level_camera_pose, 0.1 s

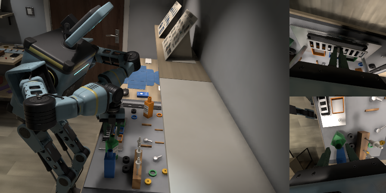R -99 658 863, 0 100 1, 99 0 11, 48. L -142 760 1075, 38 93 0, 2 -1 100, 7. Base. Camera 831, 4 47 88, 100 -8 0
R475665466500600501599500511048 L464690519538593500502499600007 B500500500

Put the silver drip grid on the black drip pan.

L464691519543590501502497600000
